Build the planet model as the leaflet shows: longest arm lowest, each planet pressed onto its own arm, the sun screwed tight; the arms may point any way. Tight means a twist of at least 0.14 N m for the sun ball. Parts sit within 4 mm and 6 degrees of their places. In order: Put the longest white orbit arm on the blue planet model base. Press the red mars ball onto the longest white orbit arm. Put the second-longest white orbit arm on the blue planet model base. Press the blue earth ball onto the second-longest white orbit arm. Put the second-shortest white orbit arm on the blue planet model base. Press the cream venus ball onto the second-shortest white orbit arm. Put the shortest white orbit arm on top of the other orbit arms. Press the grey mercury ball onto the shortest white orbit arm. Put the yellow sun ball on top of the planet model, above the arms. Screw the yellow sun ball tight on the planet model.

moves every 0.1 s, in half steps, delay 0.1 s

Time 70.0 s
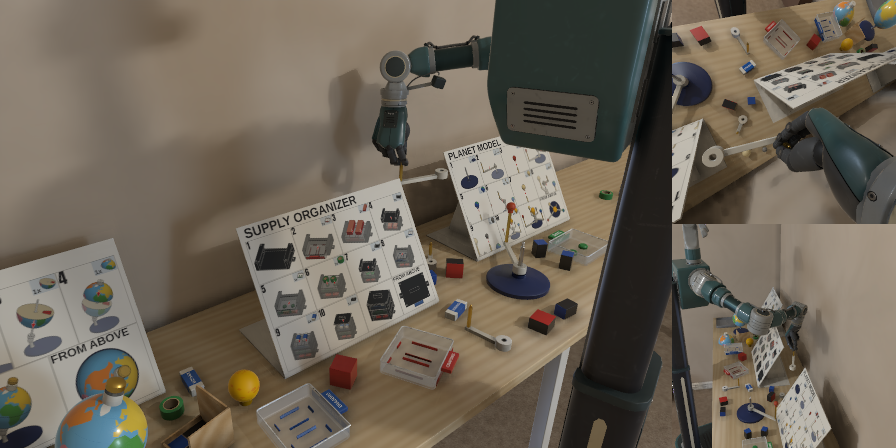C527 R537610555523586545466550420000t517547622i525553625m506547624r490543556l478542551e609543541

hold
hold
R506502492500502500500
R517506486500506500500
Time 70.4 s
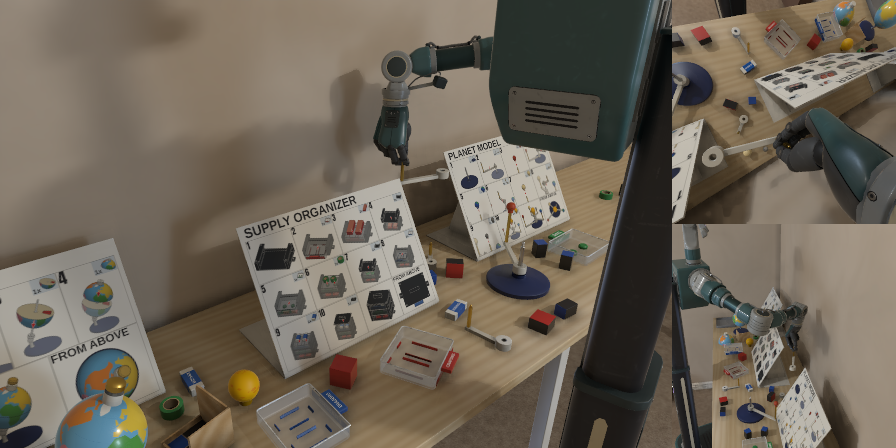C527 R538610555523587544466550420000t517547622i525553625m506547624r490543556l478542551e610543541

R531512480500512500500
R544518474500518500500
R560524465499526498500
R570530455497530499500
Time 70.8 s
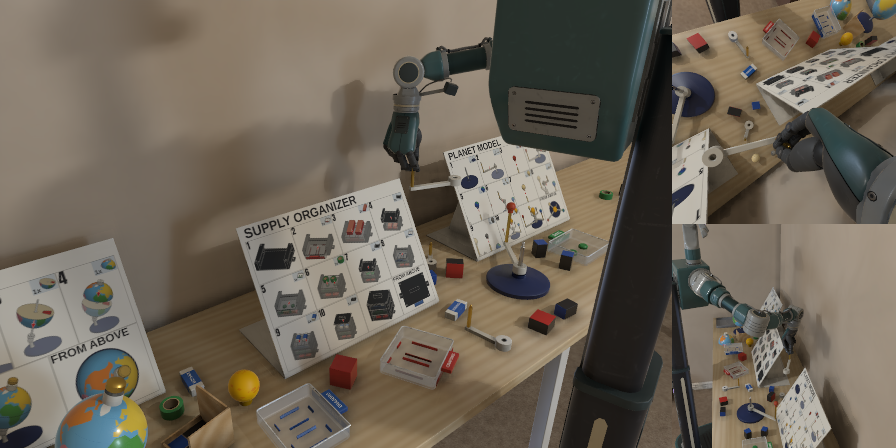C527 R545614551528587542458550425000t517547622i525553625m506547624r490543556l478542551e616542540

R577534453498532501500
R580536454498534501500
R582536454497532499500
R579538452497530499500
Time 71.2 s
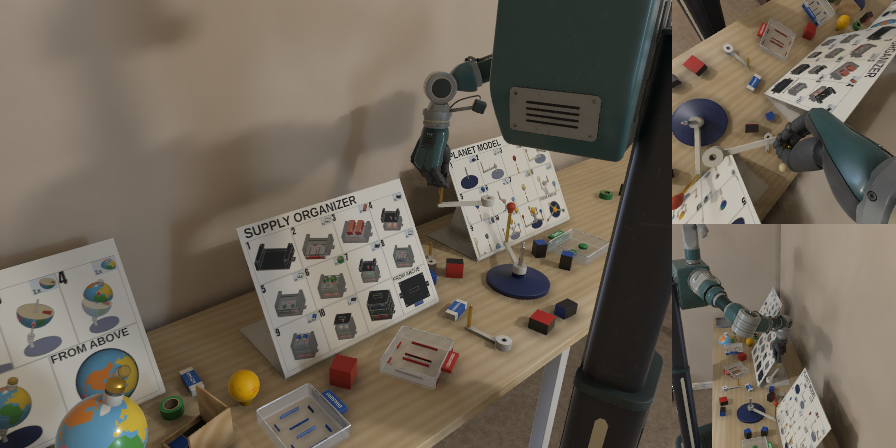C527 R563621541537587532441549436000t517547622i525553625m506547624r490543556l478542551e630537536

R571536459500526500500
R561534466500520500500
R544534474500514500500
R528532481500508500500
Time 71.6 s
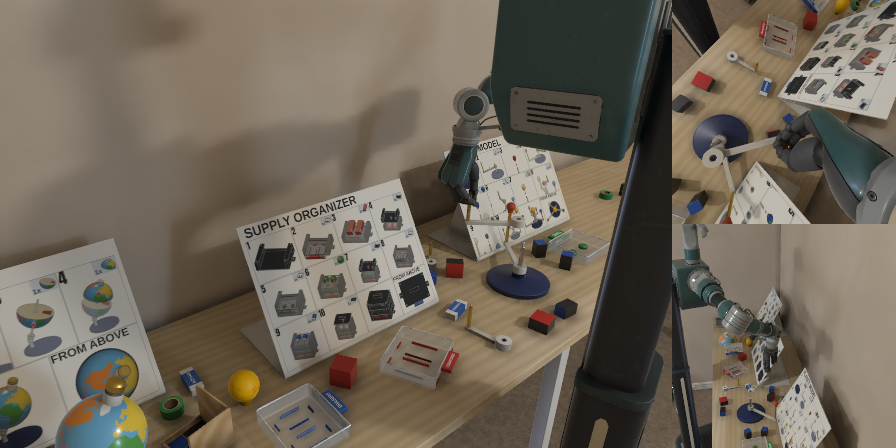C527 R577629533543587525431549447000t517547622i525553625m506547624r490543556l478542551e639531533

R513526490500504500500
R505518496
R501508497
hold
